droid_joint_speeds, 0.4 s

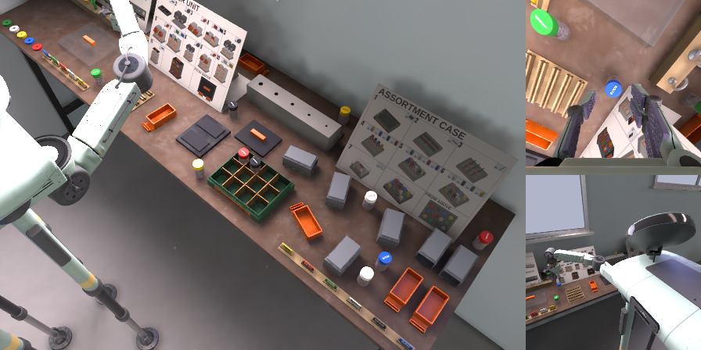R joints -9 102 -85 55 -83 101 -56, 746 398 107, 0 0 -100, 86 52 0, 56. Torso joints 586. Base. Camera 126 -807 1143, 41 37 -83, 67 -74 0

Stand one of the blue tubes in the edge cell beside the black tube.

[0.05, -0.13, -0.06, 0.12, -0.06, -0.13, 0.04, 0.78, 0.000, 0.000, 0.000, 0.000]
